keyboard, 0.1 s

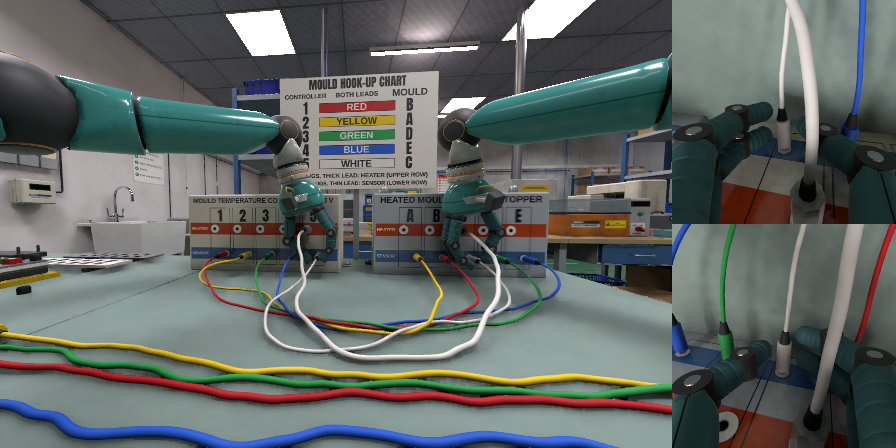R 266 85 424, 21 97 12, -98 22 -2, 20, tips 0 -19 145, 12 18 146, -12 18 147. L -41 83 448, 25 96 11, -96 22 18, 19, tips 0 19 146, 12 -17 146, -12 -17 146. Base. Camera 130, 0 5 100, 100 0 0

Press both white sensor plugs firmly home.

R> a1 r1 l1 x5 thumb 0 5 1 index 0 -4 0 middle 0 -4 0 L> d1 w1 x5 thumb 0 -5 0 index 0 4 0 middle 0 4 0
